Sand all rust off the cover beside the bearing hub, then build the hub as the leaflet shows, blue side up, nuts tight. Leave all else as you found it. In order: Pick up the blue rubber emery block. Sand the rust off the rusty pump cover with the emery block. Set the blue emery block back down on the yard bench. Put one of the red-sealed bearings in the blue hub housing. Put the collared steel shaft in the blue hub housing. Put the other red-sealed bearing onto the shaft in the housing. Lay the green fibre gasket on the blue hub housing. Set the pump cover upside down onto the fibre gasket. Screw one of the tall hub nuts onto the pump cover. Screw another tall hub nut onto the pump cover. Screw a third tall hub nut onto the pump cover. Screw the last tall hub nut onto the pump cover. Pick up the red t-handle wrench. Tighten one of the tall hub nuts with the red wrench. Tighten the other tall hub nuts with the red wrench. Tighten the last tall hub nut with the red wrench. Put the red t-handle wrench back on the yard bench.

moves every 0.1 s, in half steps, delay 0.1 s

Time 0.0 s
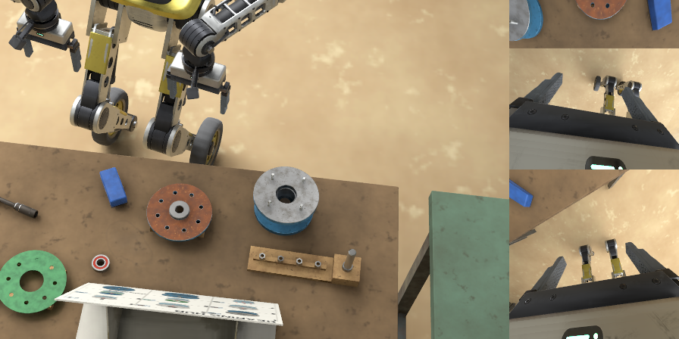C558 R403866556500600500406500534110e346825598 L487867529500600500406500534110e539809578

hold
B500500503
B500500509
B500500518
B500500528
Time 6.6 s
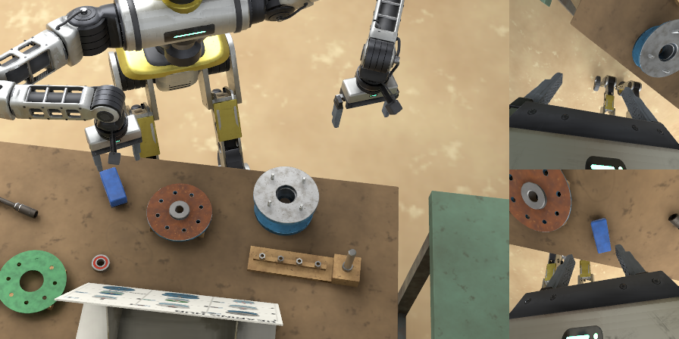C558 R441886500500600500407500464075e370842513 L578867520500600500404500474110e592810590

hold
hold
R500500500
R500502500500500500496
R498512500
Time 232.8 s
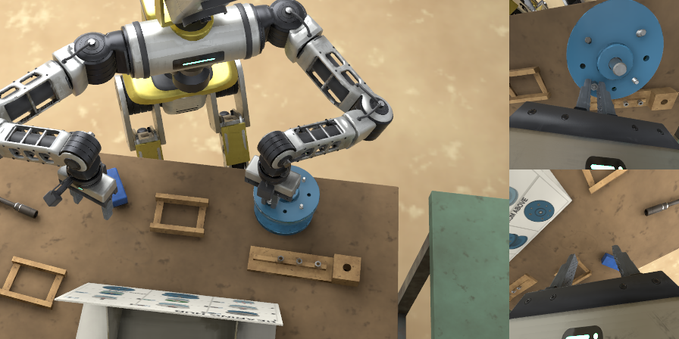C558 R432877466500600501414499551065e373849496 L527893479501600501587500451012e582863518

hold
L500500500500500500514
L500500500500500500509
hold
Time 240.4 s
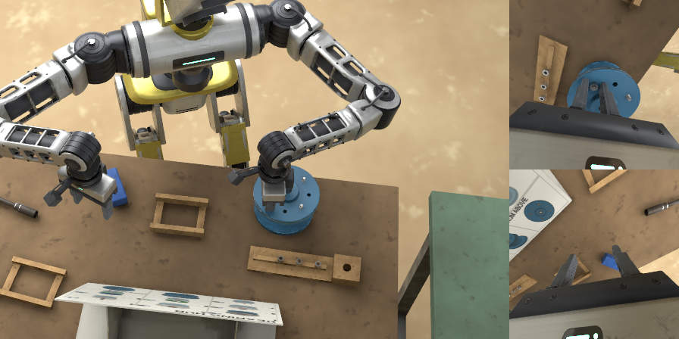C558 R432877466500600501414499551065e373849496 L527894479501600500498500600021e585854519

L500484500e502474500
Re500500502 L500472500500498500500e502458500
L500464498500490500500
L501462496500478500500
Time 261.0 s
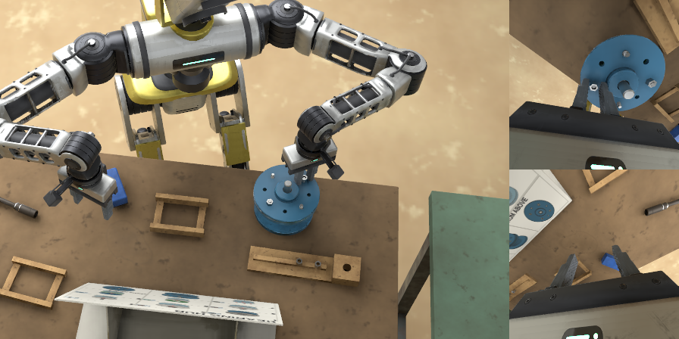C558 R432877466500600501414499551065e373849496 L547893495499600501417500444020e602850540

L500500500500432498500
L500500500500474500500
L500500500
hold
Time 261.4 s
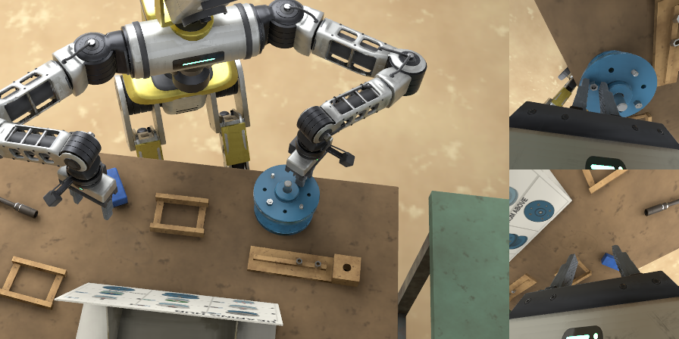C558 R432877466500600501414499551065e373849496 L547893495499600501438500422020e602851540

L500500500500502500480
hold
hold
hold
hold
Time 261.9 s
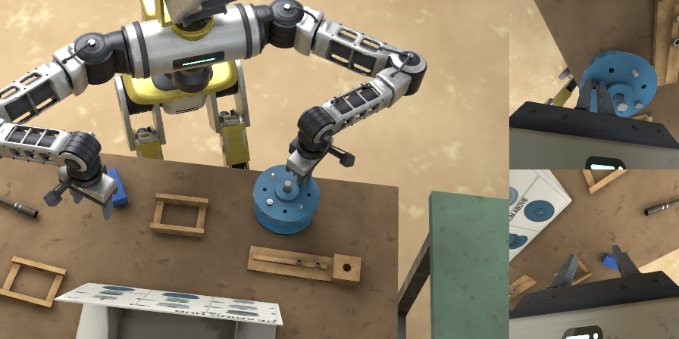C558 R432877466500600501414499551065e373849496 L547893495499600501437501422012e602851540

hold
L500500500498546500500e500494500
L500500500498592500500
L500500500500612502500
L498500500500614502500
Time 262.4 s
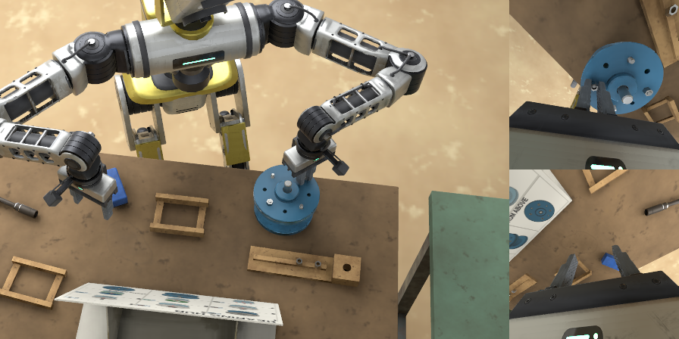C558 R432877466500600501414499551065e373849496 L547893495500600501411500455012e602850540

L498500500498614501500
L498500500498614501500e500500500
L498500500500614502500
L498500500500614502500
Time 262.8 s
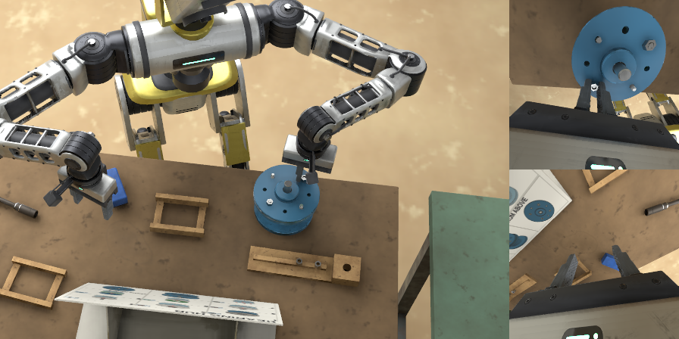C558 R432877466500600501414499551065e373849496 L547893494500600501407500537012e602851540

L498500500500614502500
L498500500500614502500
L498500500500614502500e503498503
L500500500500614502500
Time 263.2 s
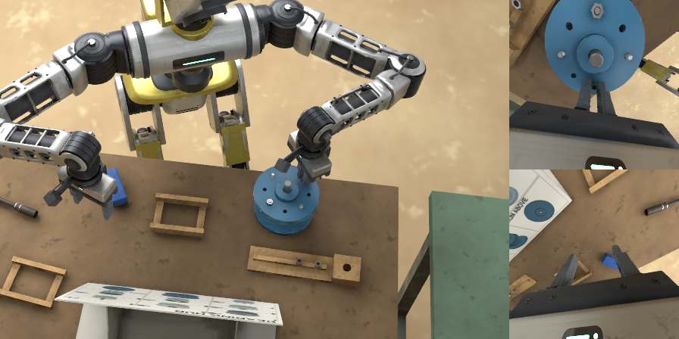C558 R432877466500600501414499551065e373849496 L547893494500600501465499594012e602852540

L500500500500614502500
L500500500500614502500
L500500500500614502500
L500500502500614502500
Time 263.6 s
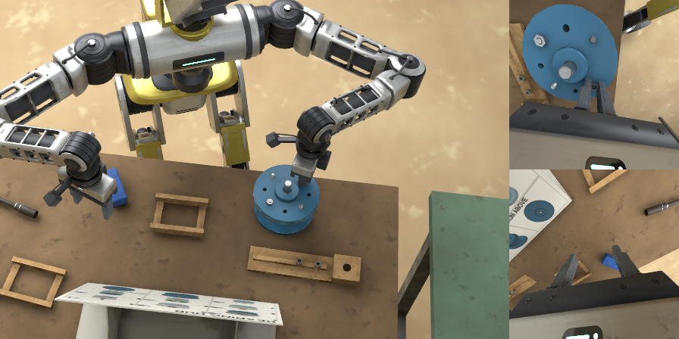C558 R432877466500600501414499551065e373850496 L547893494500600501555500583012e601853540

L500500502498614501500e500498502
L500500500500614502500
L500500500500614502500
L500500500500606502500
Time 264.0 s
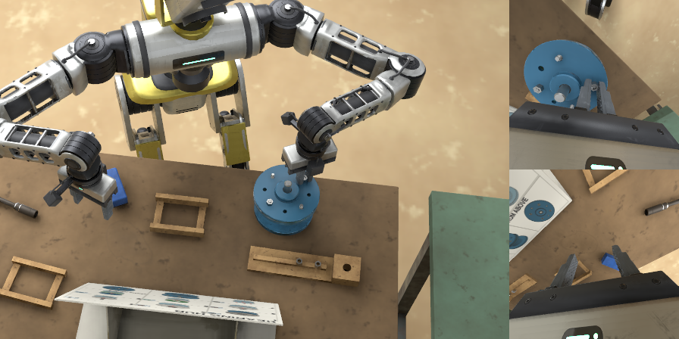C558 R432877466500600501414499551065e373849496 L547893495499600501597501525012e601853540

L500500500500566502500
L500500500500524500500
hold
hold
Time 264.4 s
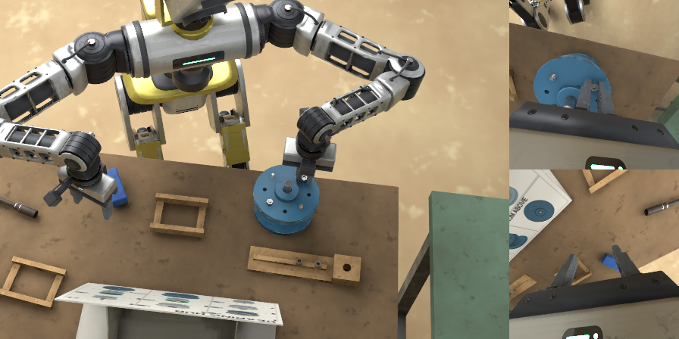C558 R432877466500600501414499551065e373849496 L547893495499600501599501485012e601854539

L500500500500500500515
L500500500500500500508
hold
hold
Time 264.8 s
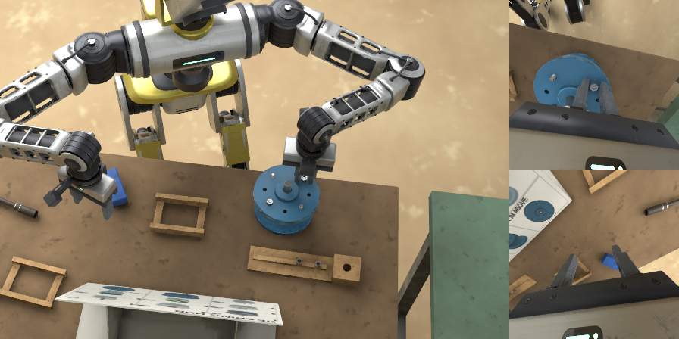C558 R432877466500600501414499551065e373849496 L547893495499600501599501485020e601854539

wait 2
L500500500500476500500
L500500500500430500500e501490502
L500500500500398500500
L500500500500388500500
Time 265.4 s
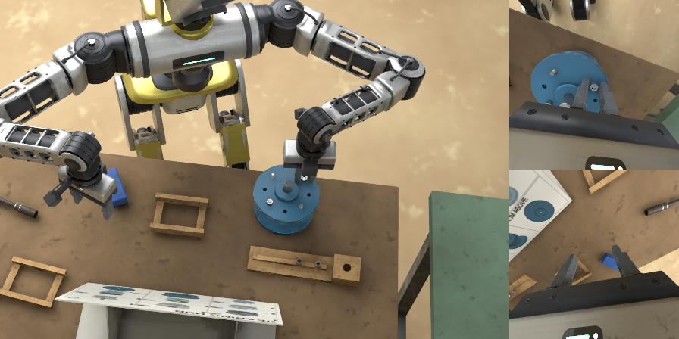C558 R432877466500600501414499551065e373849496 L547893495499600500598501518020e602853540

L500502500500386500500
L500500500500386498500
L500500502502386499500
L500500500502386500500e500492500
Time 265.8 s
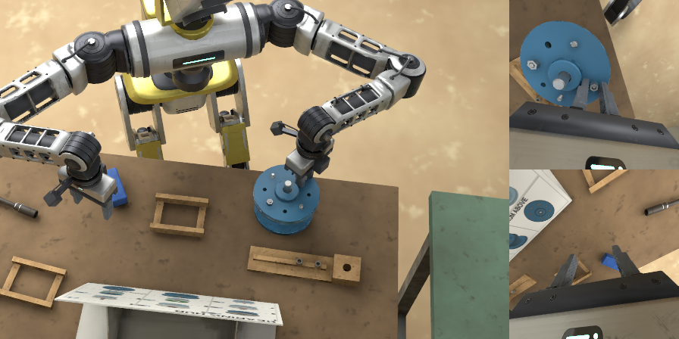C558 R432877466500600501414499551065e373849496 L547893494500600500553500585020e602853540

L500500500500386500500
L500498500500386500500
L500498502502386500500
L500500500502386500500
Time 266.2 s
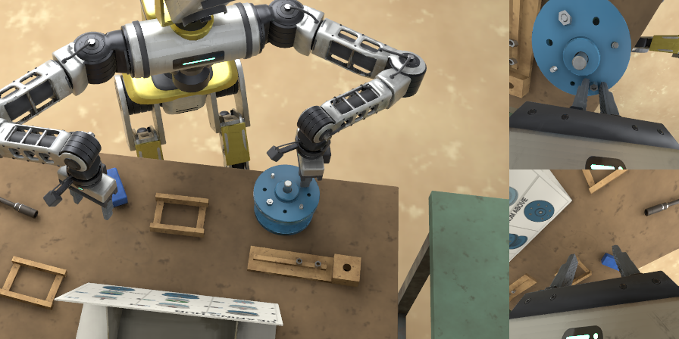C558 R432877466500600501414499551065e373849496 L547893494499600500472500596020e602852540

L500500500502386499500e500492498
L500500500500386498500
L500500500500386498500
L500500500500388500500
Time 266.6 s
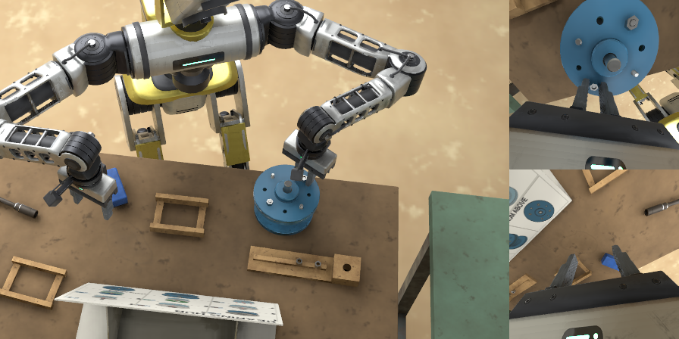C558 R432877466500600501414499551065e373850496 L547893495500600500410500544020e602851540

L500500500502388500500
L500500500502386500500
L500500500500386500500e500492500
L500500500500386500500
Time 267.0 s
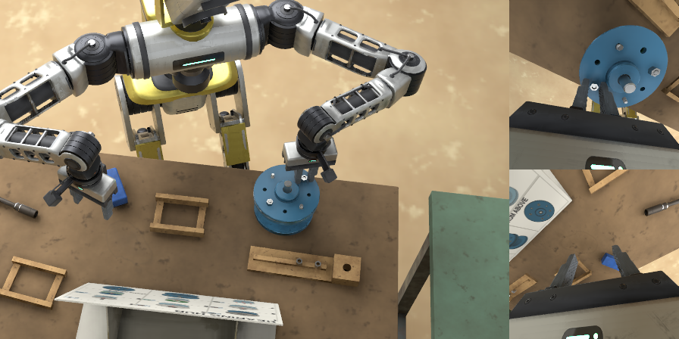C558 R432877466500600501414499551065e373850496 L547893495499600501404500473020e602851540

L500500500500410500500
L500502500500456500500
L500500500500488500500
hold
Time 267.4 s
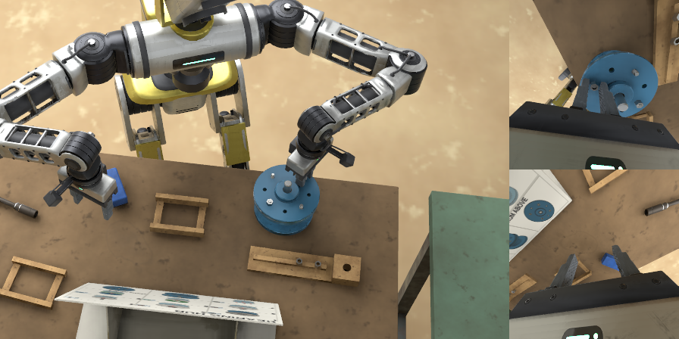C558 R432877466500600501414499551065e373849496 L547893495499600501437500422020e602850540

hold
L500500500500502500480
hold
hold
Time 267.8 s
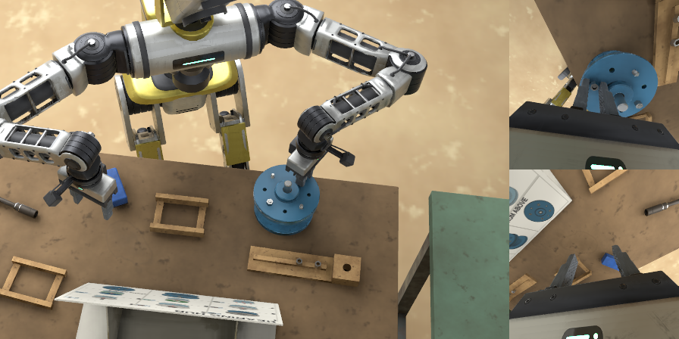C558 R432877465500600501414499551065e373849496 L547893495499600501437500422012e602850540

hold
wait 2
L500500500500546500500
L500500500500592500500
L500500500500612500500e500498498
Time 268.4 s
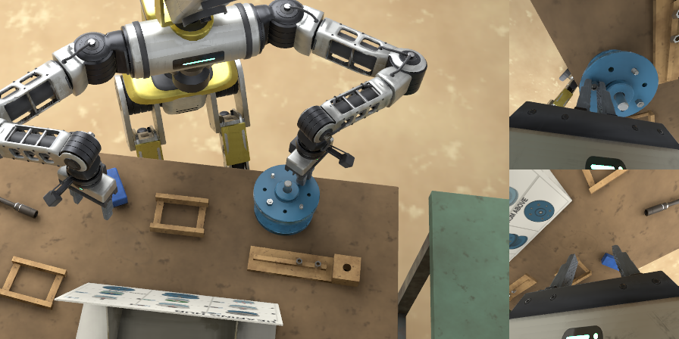C558 R432877466500600501414499551065e373849496 L547893495499600501428500431012e602851540

L500500500500614500500
L500500500500614502500
L500500500498614501500
L500500500498614501500
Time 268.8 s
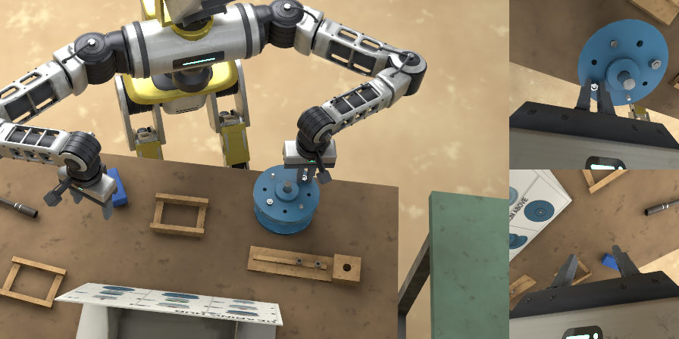C558 R432877466500600501414499551065e373849496 L547893495500600501401499517012e602851540

L500500500500614502500
L500500500500614500500e502498500
L500500500500614500500
L500500500500614502500
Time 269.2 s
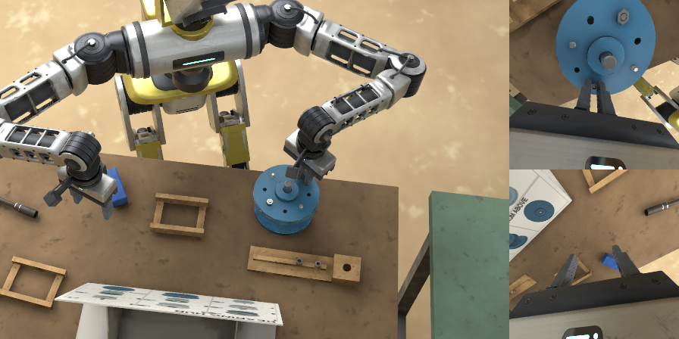C558 R432877466500600501414499551065e373850496 L547893494500600500438500578012e602852540

L500500500500614502500
L498500500500614502500
L498500500498614501500e498498500
L498500500498614501500
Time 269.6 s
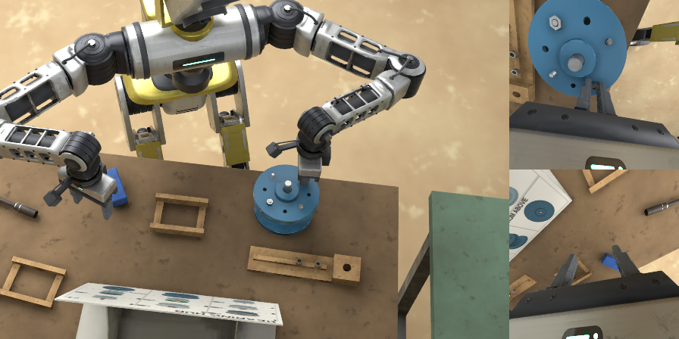C558 R432877466500600501414499551065e373849496 L547893494500600501527500596012e602853540

L498500501500614502500
L500500502500614502500
L500500502500614502500
L500500502500614502500
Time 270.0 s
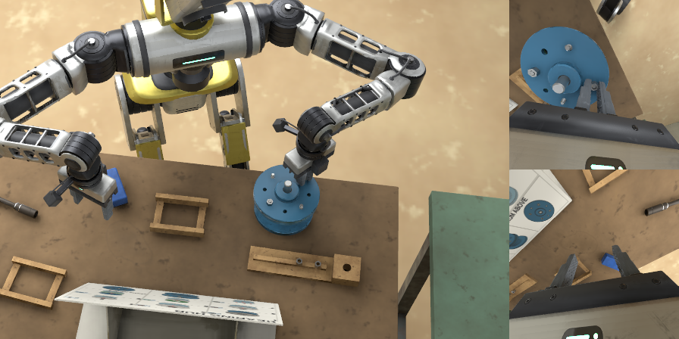C558 R432877465500600501414499551065e372849496 L547893494499600500585501553012e602853540

L500500502500606500500e502498500
L500500502500566500500
L500500502500524500500
hold
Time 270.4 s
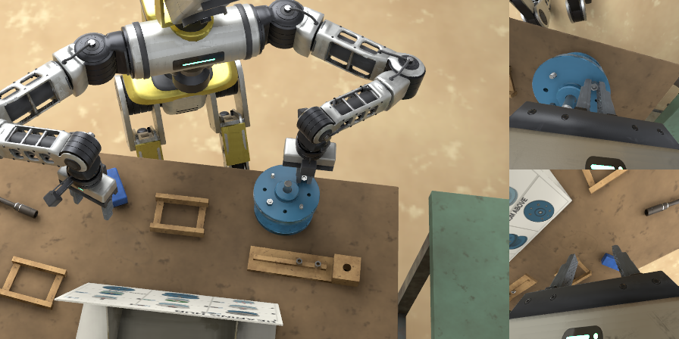C558 R432877465500600501414499551065e373850496 L547893495499600501599501485012e601853540

hold
hold
L500500502500500500514
L500500502500500500508
hold
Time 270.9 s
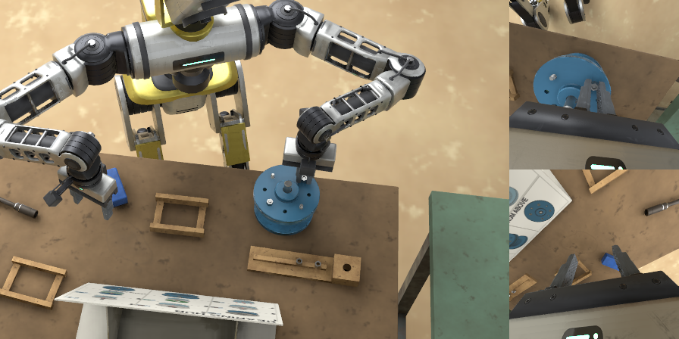C558 R432877466500600501414499551065e373850496 L547893495499600500599501485023e601853540

hold
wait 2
L500500500500474500500
L500500500500430500500
L500500500500398500500
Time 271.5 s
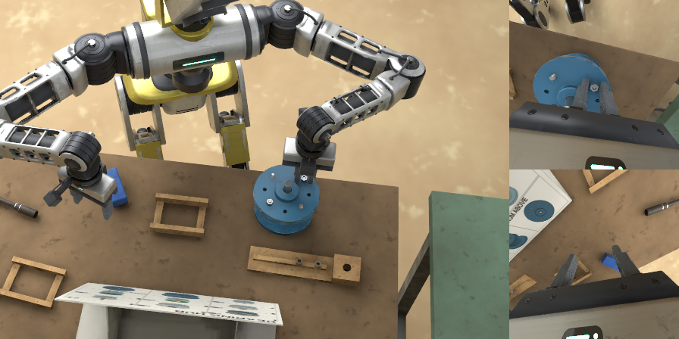C558 R432877466500600501414499551065e373850496 L547893495499600500600501492020e602853540

L500500500502388500500
L500500500502388500500e500494500
L500500498500386500500
L500500498500386498500
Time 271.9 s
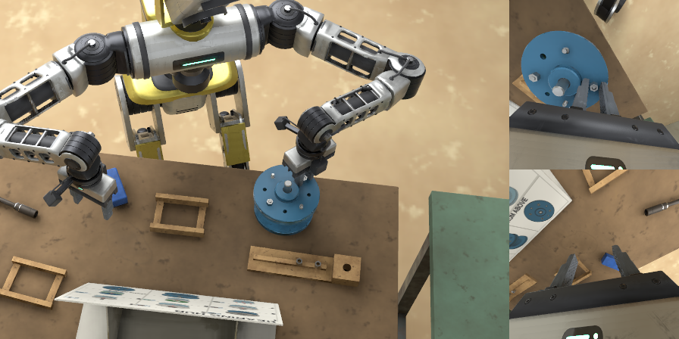C558 R432877466500600501414499551065e373850496 L547893495499600501577501564020e602853540

L498500500502386499500
L498500500502386500500
L500500500500386500500e501492502
L502500500500386498500
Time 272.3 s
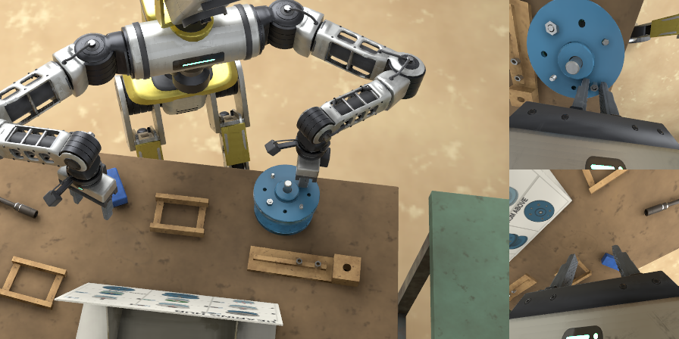C558 R432877466500600501414499551065e373850496 L547893494499600500493500600020e602852540

L500500500500386498500
L500500500500386500500
L500500500500386500500
L500500500502386500500e501492502
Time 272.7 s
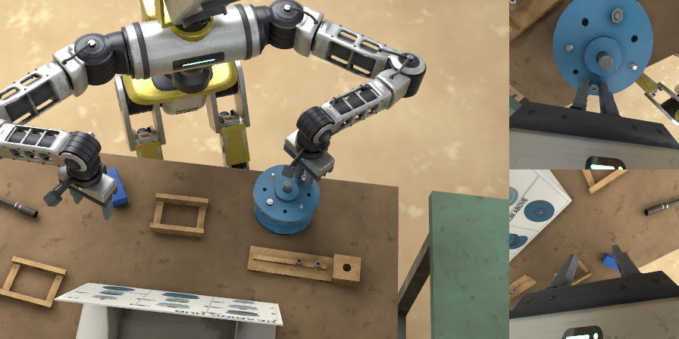C558 R432877466500600501414499551065e373850496 L547893494500600500421500561020e602852540

L500500500502388500500
L500502500500386500500
L500502502500386498500
L500500500502386500500
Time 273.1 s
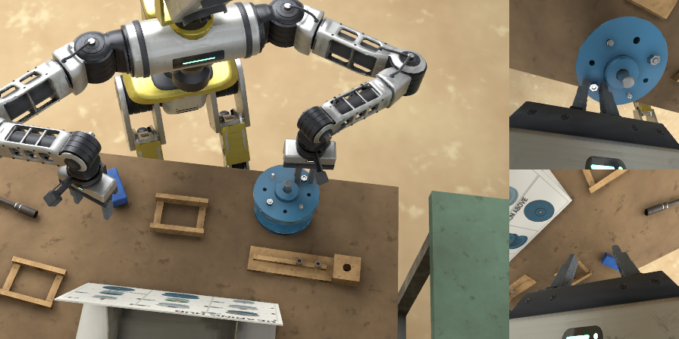C558 R432877466500600501414499551065e373849496 L547893495500600500402500482020e602851540

L500498500502386500500e502494500
L502500500500412500500
L500500500500456500500
L500500500500488500500
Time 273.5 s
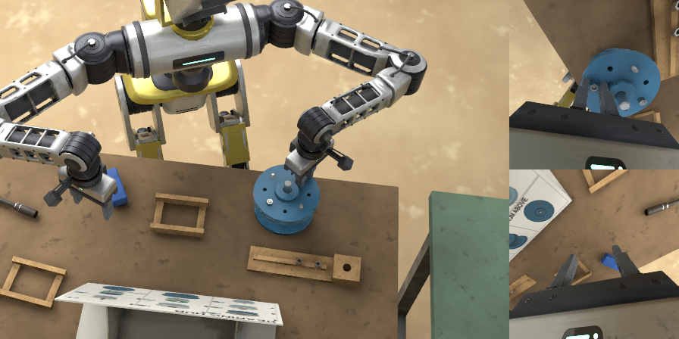C558 R432877466500600501414499551065e373849496 L547893495499600501436500423020e602850540

hold
hold
L500500500500500500480
hold
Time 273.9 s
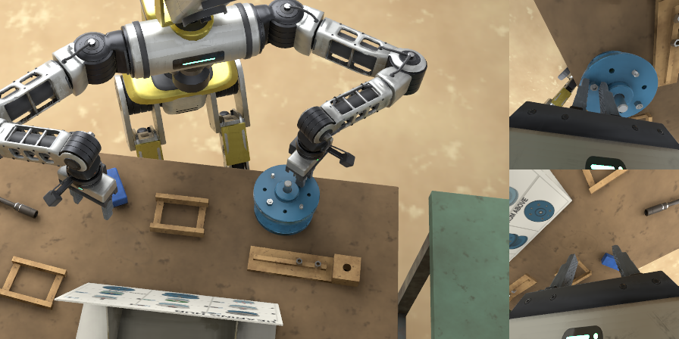C558 R432877466500600501414499551065e373849496 L547893495499600501438500422020e602850540

hold
hold
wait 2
L500500500500548500500
L500500500500594500500
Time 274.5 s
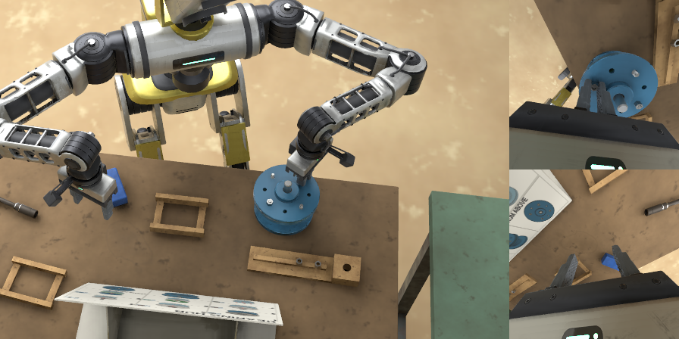C558 R432877466500600501414499551065e373849496 L547893495499600501428500430012e602851540

L500500500500612500500
L500500500500612502500e500498500
L500500500500614502500
L500500500498614501500
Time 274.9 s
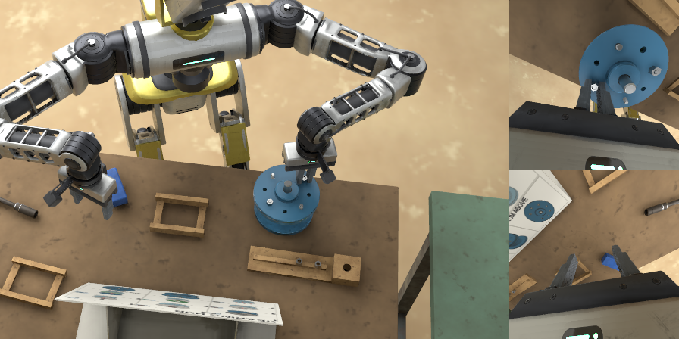C558 R432877466500600501414499551065e373849496 L547893495500600501400500506012e602851540

L498500500498614501500
L498500500500614502500
L500500500500614502500
L500500500500614502500e501498502
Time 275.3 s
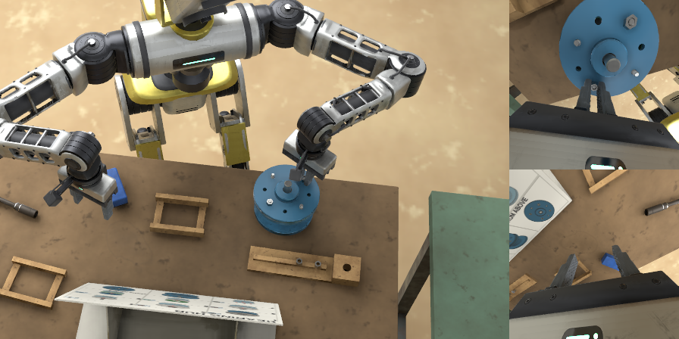C558 R432877466500600501414499551065e373849496 L547893494500600501430499571012e602852540

L500500500500614502500
L500500500498614501500
L500500500498614501500
L500500500500614500500
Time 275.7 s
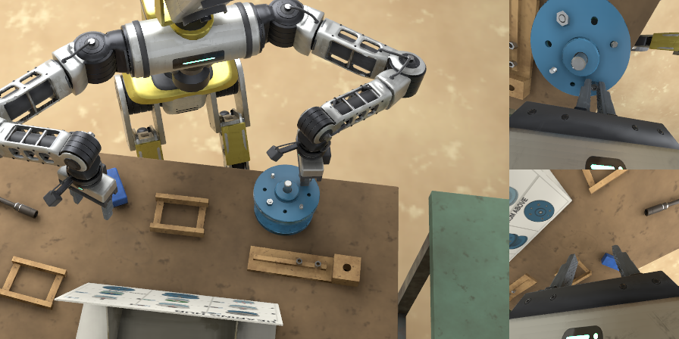C558 R432877466500600501414499551065e373849496 L547893494499600500506500600012e602852540

L500500500500614500500
L500500502500614500500e502500500
L500500502500614502500
L500500502500614502500
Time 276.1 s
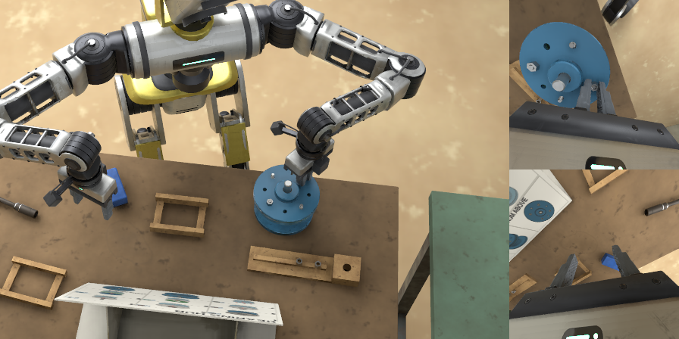C558 R432877466500600501414499551065e373850496 L547893494499600500578500562012e602853540

L500500502498614501500e500498502
L500500502498606501500
L500500502500568502500
hold
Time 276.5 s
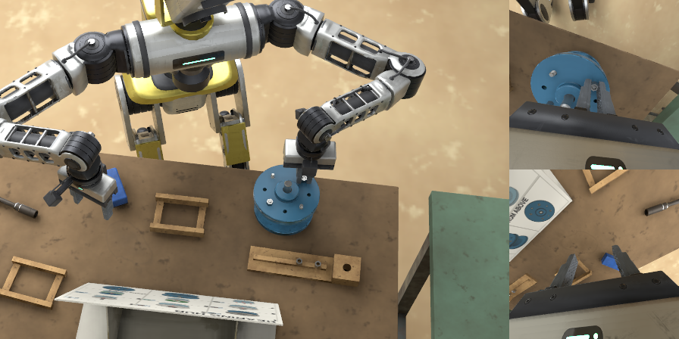C558 R432877465500600501414499551065e373849496 L547893495499600500599501486012e602853540

L500500502500504500500
hold
hold
L500500502500498500514
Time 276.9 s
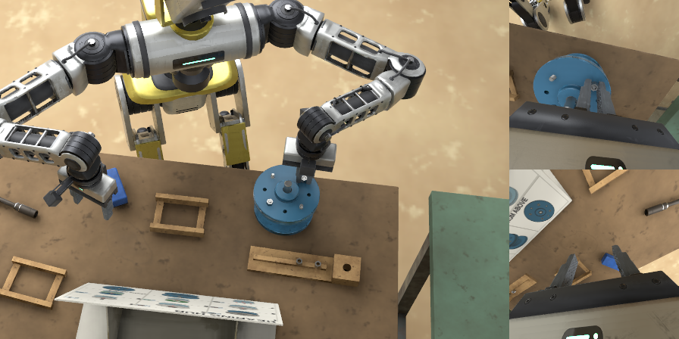C558 R432877465500600501414499551065e373849496 L547893495499600500599501484012e602854540

L500500502500498500508
L500500500
hold
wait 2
L500500500502476500500
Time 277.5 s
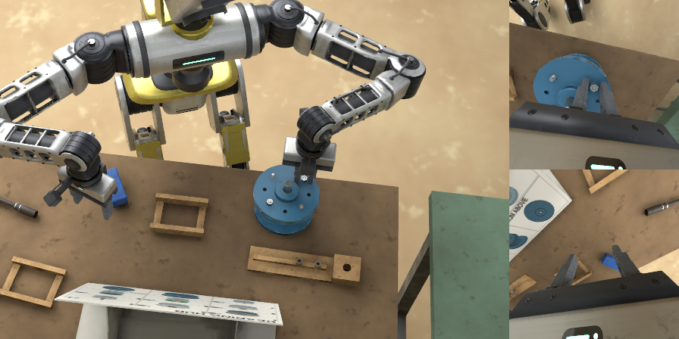C558 R432877466500600501414499551065e373849496 L547893495499600500599501485020e602854540

L500500500502432500500
L500500500500398500500
L500500500500388498500
L500500500502386499500e502492500
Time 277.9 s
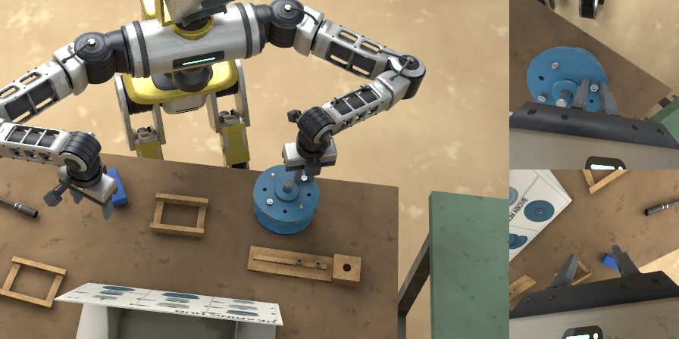C558 R432877466500600501414499551065e373849496 L547893495499600500596501528020e602854540

L500500500502386500500
L500500500500386500500
L500500500500386498500
L500500500502386499500
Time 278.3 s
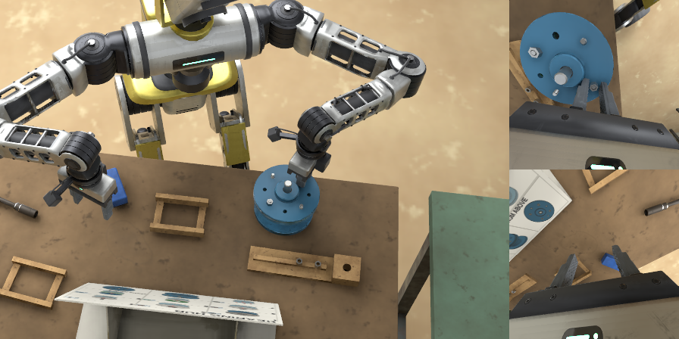C558 R432877466500600501414499551065e373849496 L547894495499600500534500594020e602853540

L500500498502386500500e500494500
L500500500500386500500
L500498500500386498500
L500500500500386498500
